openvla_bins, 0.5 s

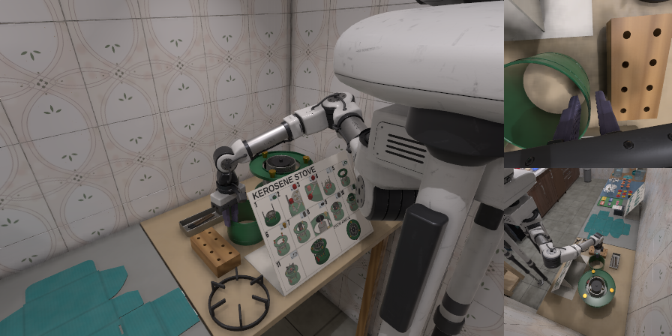R -69 174 939, 5 89 45, -69 36 -63, 22. Base. Camera 671, -5 -89 -45

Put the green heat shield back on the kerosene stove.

128 128 128 128 128 128 0 128 128 128
